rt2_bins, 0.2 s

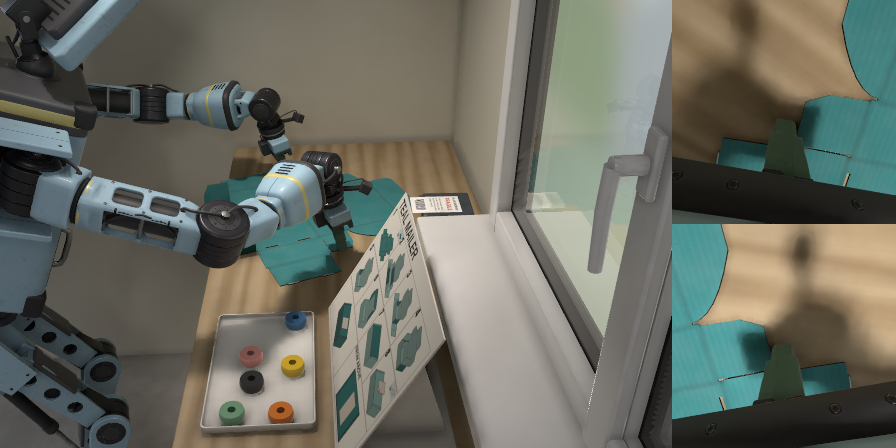R 657 -199 26, 21 0 -98, -1 -100 0, 0. L 659 211 24, 20 0 -98, -1 -100 0, 0. Base. Camera 152 -1449 876, 32 80 -51, 93 -38 -2

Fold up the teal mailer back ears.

0 128 131 119 128 128 128 254 128 126 120 128 128 128 255 128 128 128
